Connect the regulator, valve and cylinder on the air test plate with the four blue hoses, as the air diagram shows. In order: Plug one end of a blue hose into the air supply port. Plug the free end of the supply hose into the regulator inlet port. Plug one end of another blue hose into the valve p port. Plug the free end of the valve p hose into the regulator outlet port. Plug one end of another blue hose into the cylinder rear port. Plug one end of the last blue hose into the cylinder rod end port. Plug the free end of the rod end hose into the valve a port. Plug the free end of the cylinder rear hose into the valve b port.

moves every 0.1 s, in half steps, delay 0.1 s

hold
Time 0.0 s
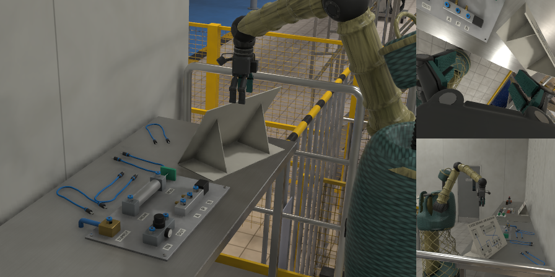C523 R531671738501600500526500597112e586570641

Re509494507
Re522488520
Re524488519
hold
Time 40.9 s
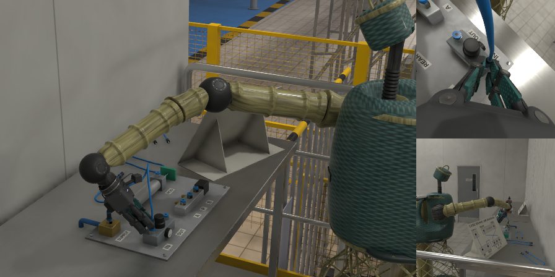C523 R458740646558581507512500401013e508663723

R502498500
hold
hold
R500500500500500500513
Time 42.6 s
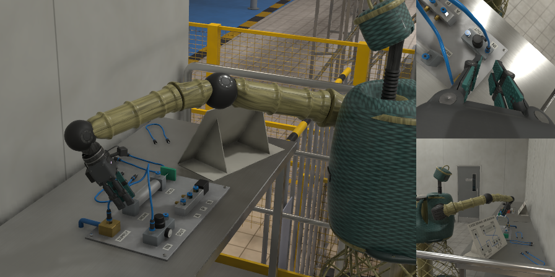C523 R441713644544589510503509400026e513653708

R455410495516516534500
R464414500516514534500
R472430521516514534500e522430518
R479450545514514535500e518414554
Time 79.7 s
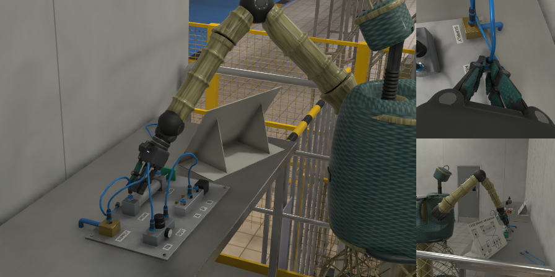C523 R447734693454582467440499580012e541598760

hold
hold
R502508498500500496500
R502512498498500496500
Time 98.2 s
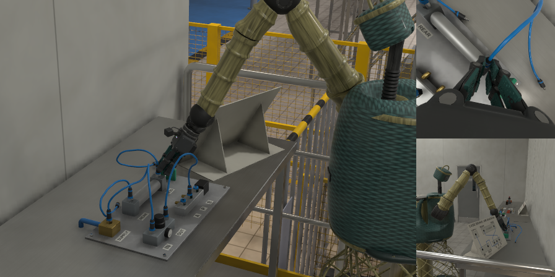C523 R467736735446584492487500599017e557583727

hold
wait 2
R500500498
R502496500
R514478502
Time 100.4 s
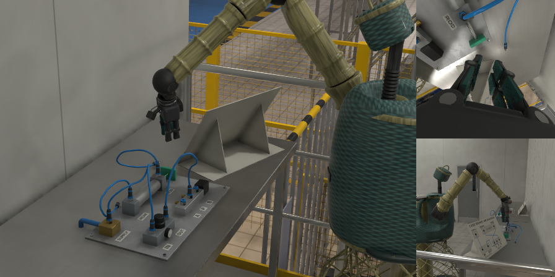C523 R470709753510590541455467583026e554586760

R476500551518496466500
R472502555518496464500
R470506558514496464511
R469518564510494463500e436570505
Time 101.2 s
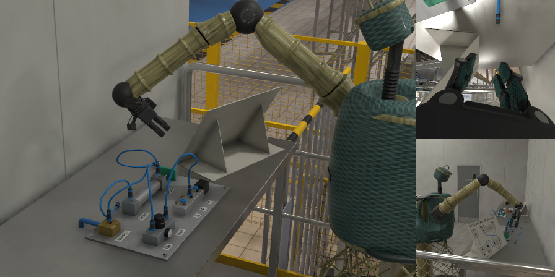C523 R457718778548568556434485574052e528615762

R486594534488486481500e458576523
R492582519491490489500e474556517
R499560508494492497500e481536510
R502532502e493514507
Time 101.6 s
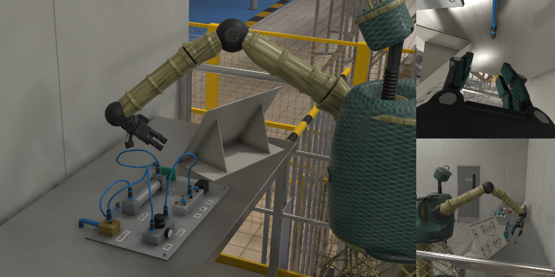C523 R454736785552565555428500569059e521628766

hold
R500500498500500500500
hold
hold
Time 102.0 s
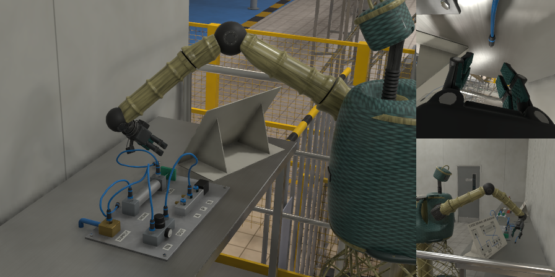C523 R455738785551566555427500568059e521628766

R502516498500490500474
R504532498500480500500
R504542496502474500500
R502542496502474500500
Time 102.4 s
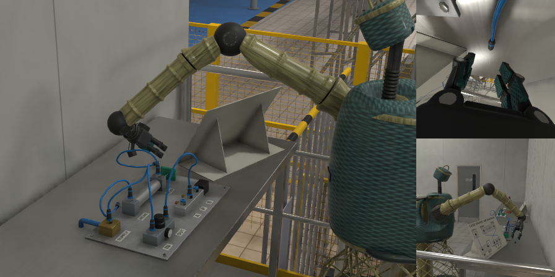C523 R455743784546565560421500561034e520629764

R502538498502480500500
R502530500
R502522500
R500516500
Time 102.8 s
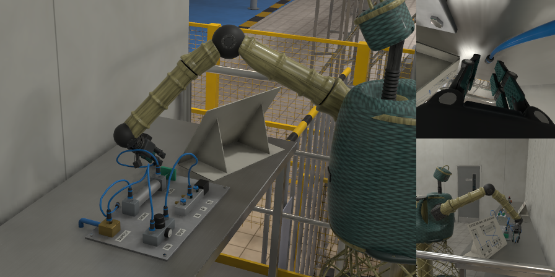C523 R455751784539564566414500551033e519631762

Re499506508
hold
hold
hold
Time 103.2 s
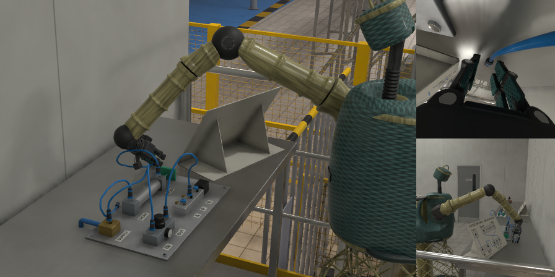C523 R455751784539564566414500551034e518631763

R500506500
R500504500498500502490
R500502500498500502490
R500502500500500502490
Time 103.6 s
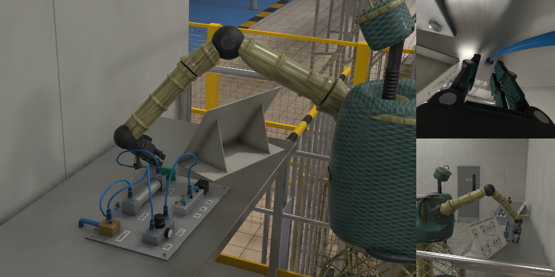C523 R455751784539565565414500551024e519631763

R498502500500500502490
R500502502500500502478
hold
hold
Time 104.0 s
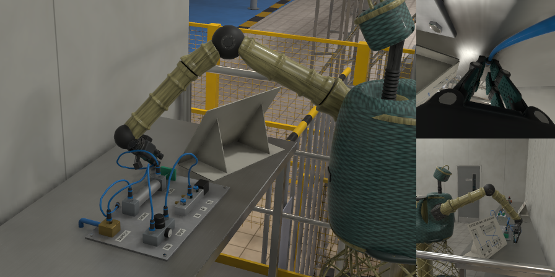C523 R455751784539565565414500551013e519630763

R500502502500500500500
hold
hold
R495478491500498500500
R490454479500494500500
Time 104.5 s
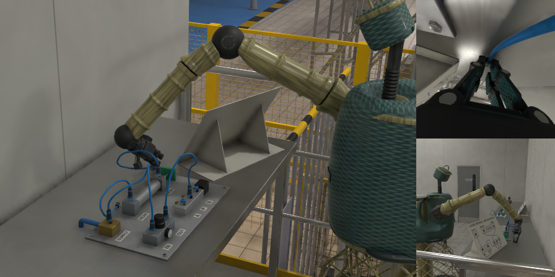C523 R455751784539565565414500551012e519630763

R484436462496480502500
R482434446492468505500e530440485
R479438440491462505500e533442488
R478448446490462503500e531448492
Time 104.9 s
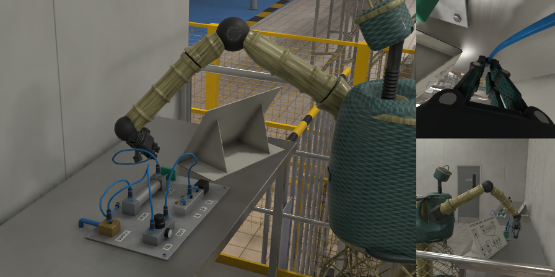C523 R451738775525568569406500535012e525618759

R476454448488464503500e530454497
R476456448488464503500e531458505
R478460450486464502500
R478462450486464500500
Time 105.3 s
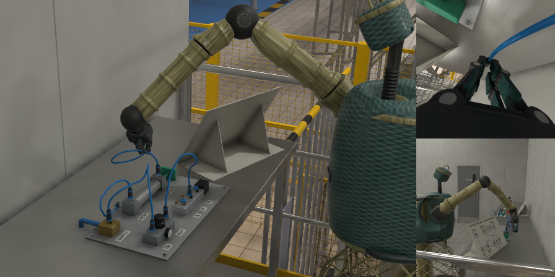C523 R446728763505574567400500508012e532609760

R476466450484464500500
R476468450484464500500
R479468452482464498500
R481470452481464496500e517492544
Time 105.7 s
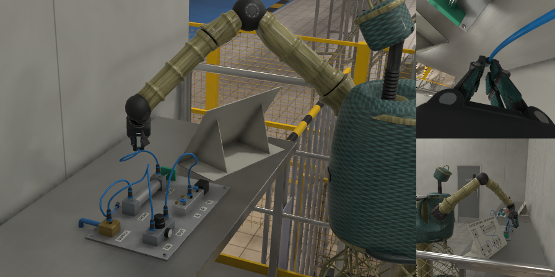C523 R441721753489581557402500481012e537604764

R483472452481466494500
R482476450479468494500
R486476447479468492500
R492478445479468490500
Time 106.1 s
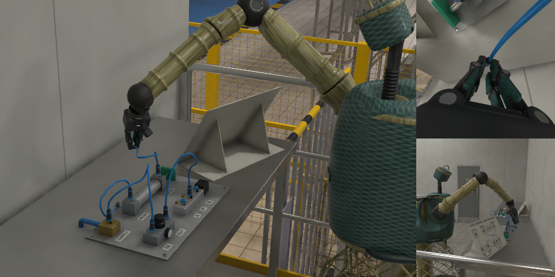C523 R437715742480589541410500457012e539604773

R500484446478468486500
R504488445478470484500e495528547
R510492447478472484500
R518496448478472482500
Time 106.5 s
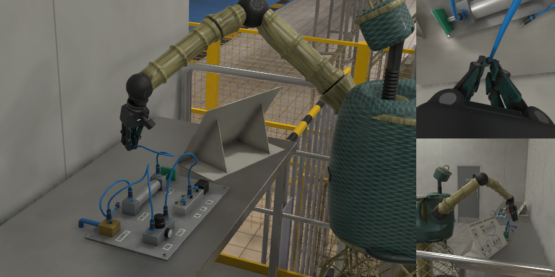C523 R438711729482596523422500437012e538609781

R528500447478472480500
R535506450477474478500
R539512453479476474500
R545516457479476472500
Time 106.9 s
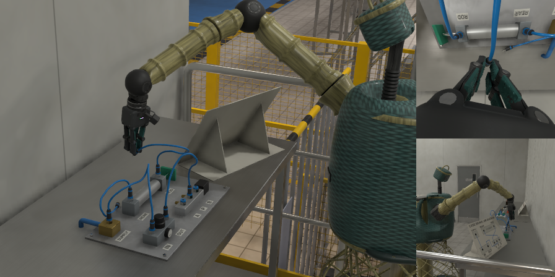C523 R444712718494600505436500423012e536615788

R550520460481478472500
R554522464481480472500e479550527
R558524465483480470500
R561528467482482468500
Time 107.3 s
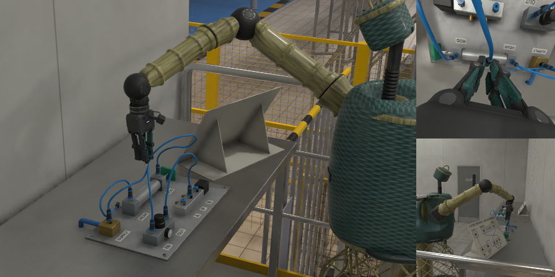C523 R454715710514599492450500414012e532624793

R564530465484482466500
R568532462484484464500
R572536460486486463500
R572540460486488465500
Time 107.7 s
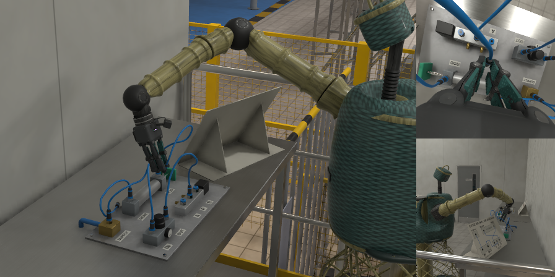C523 R468722702538591484461500408012e527634793

R561542467489490473500
R543538475494494483500e482540500
R525522487
hold
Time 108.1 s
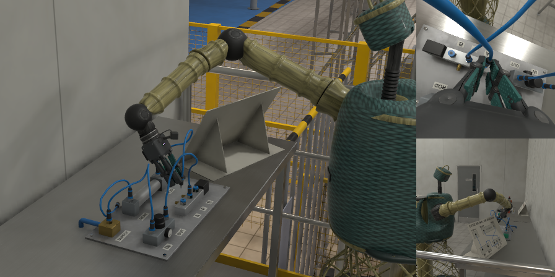C523 R480729696554582481467500406012e523642793

R502502500
hold
hold
hold
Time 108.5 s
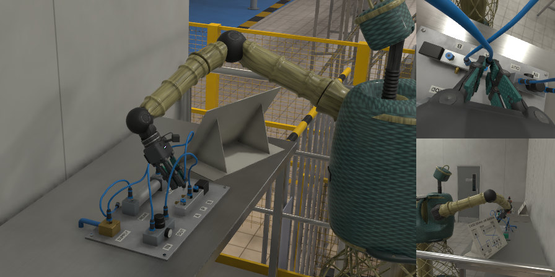C523 R480730696554582481467500406012e523642793

hold
R500516498500500496500
R497530494497500492500
R498534496
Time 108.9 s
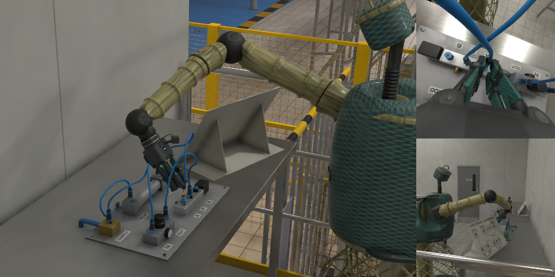C523 R480733695556580480467500406012e522645792

R500526498
R502520500
R502516498
R500512498
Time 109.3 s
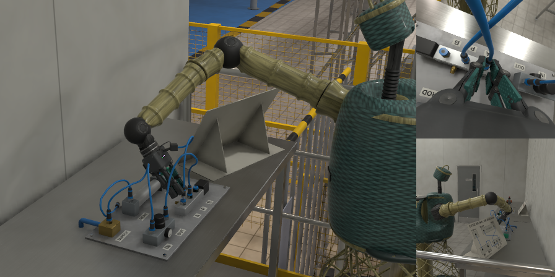C523 R480738695557580480467500406012e520647792

R500508500
R500506500
hold
hold
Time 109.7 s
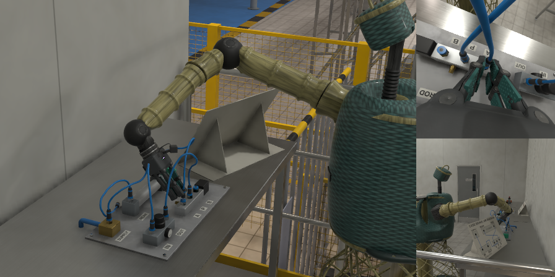C523 R480739695557580480467500406012e520648791

R500508500
R500512500
R500516500502500502500
R500516500
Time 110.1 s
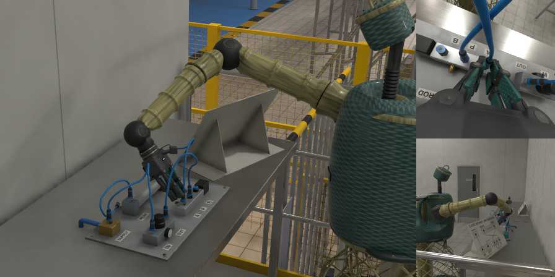C523 R480740695557580480467500406012e520649791

R500520500
R500524500
R500526500502502504500
R500520500
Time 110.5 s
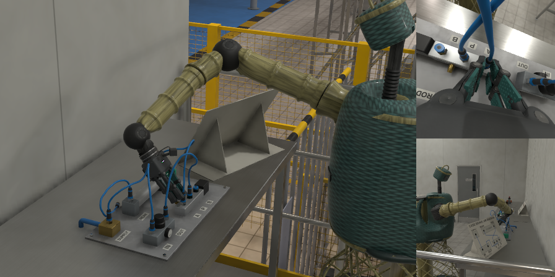C523 R480742695558579480467500406013e519650791

hold
hold
R500512500
R500504500502500504500
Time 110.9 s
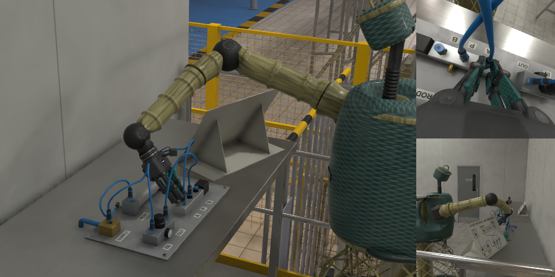C523 R480742695557579480466500406012e519649791

R500500500
R500498500
hold
hold
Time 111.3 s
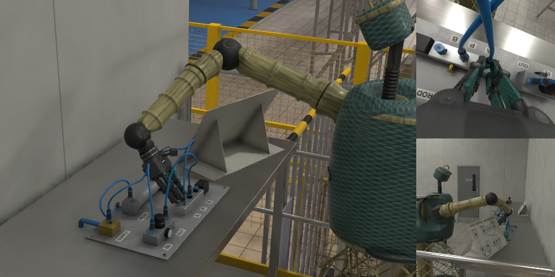C523 R480742695556580480466500406012e520648791

R500498500500500500513
hold
hold
hold
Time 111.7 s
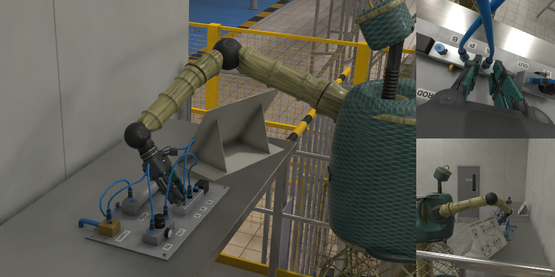C523 R480741695556580480466500406026e520648791

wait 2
R485478506
R467456510502502502500
R451438516511508505500
R443434516519514510500e509454477
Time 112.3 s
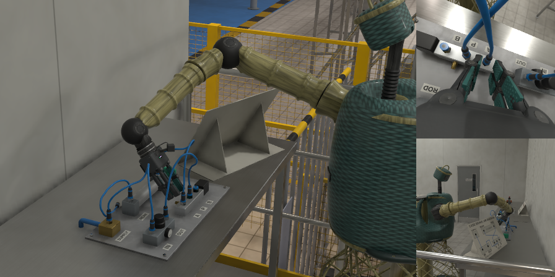C523 R475735697555581481465502406026e521644789

R443440514526518513500e511448471
R449450514528520515500
R453460511530520517500
R457468509530518517500
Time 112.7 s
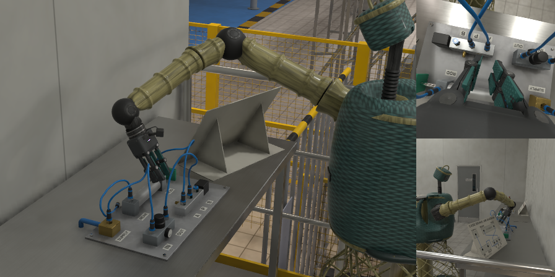C523 R463723700545589489452514414026e523633782

R462474506530518515500
R462476504530518515500
R464480504530518515500
R466484504530518515500
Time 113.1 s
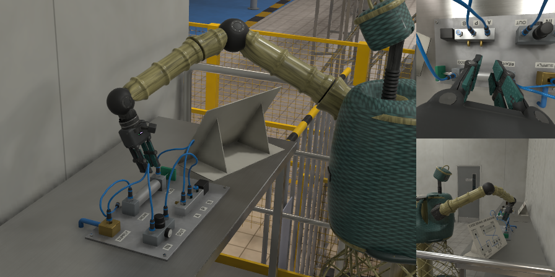C523 R454717702534594504438526426026e524624770

R468488504532518515500
R468490502532518515500
R468492500530520515500
R468492502530520515500
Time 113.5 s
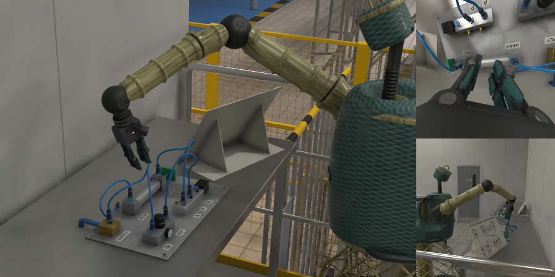C523 R447715703526594521426534442026e524620756

R470496501530520515500e495498438
R472500501530520513500
R472504499528522513500
R472506499528524513500
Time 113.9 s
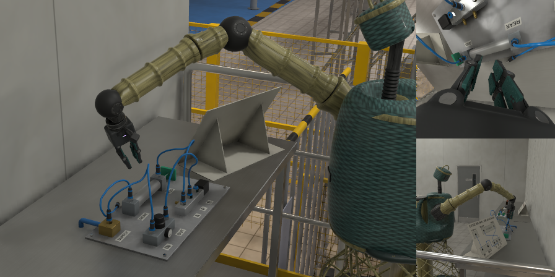C523 R440714703522590537415536462026e522620743

R474508499526524513500
R476512501526524513500
R478516500524526513500
R480520500524526513500
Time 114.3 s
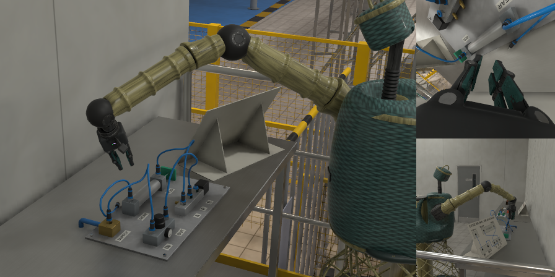C523 R434716704521584550406532486026e520626730

R482522500522526514500
R484526500520528514507
R488528499518530514500
R490532499518530514509
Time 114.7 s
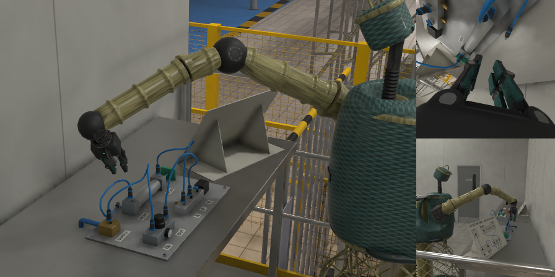C523 R430721704524578557403522510033e517634721

R492534499516530514500
R494536499514532515507
R496536500512532515500
R498540500508530515500
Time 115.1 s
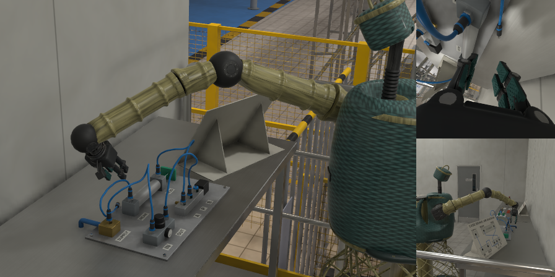C523 R429728703530575559407510535046e514644716

R500542498506526513500e488534501
R502538498505520509500
R500524500
hold
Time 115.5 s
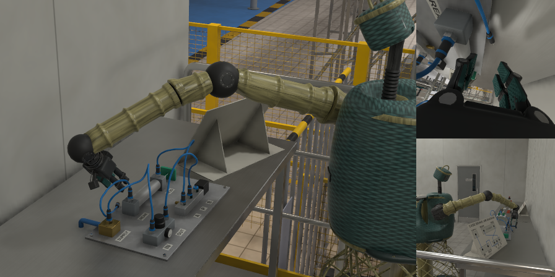C523 R429737703534575557414500551046e512650716

hold
hold
hold
hold
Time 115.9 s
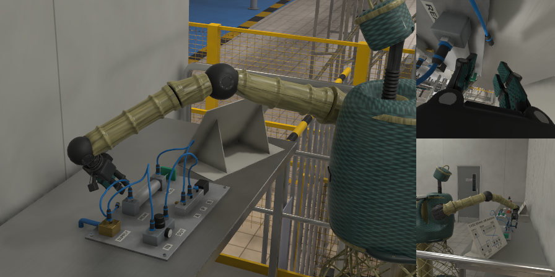C523 R429737703533575557414500551046e512650716

hold
R502500502
hold
hold
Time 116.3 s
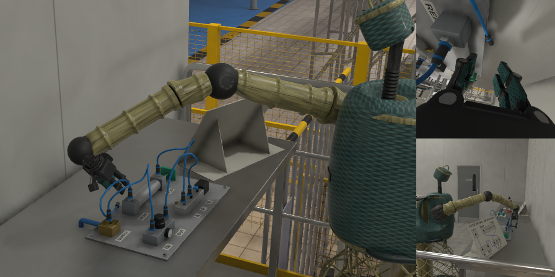C523 R429737704534575557414500551046e512650716

hold
R502512498502498500492
R502528496504496498488
R501538494506494497500
R502540496506492497500
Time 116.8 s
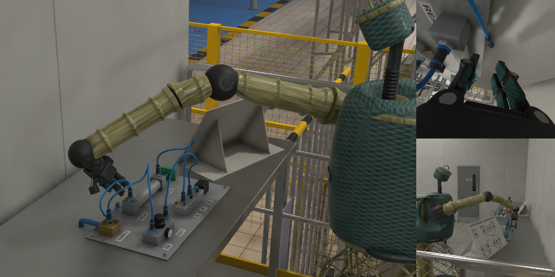C523 R429741703533574559413500549034e512653714

R504534498506492497500
R504528496504492498500
R502520496502492500500
R500512498502494500494
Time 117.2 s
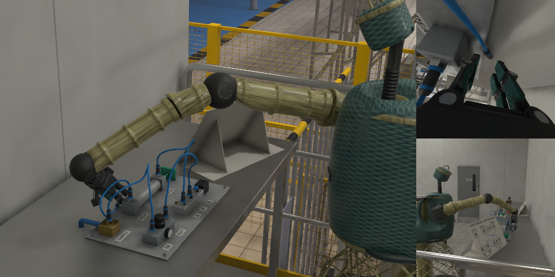C523 R429748702531571563410500544034e511657711

R494504503502492500500
R488502503502490500491
R485498506502488500500
R485498506504488500500
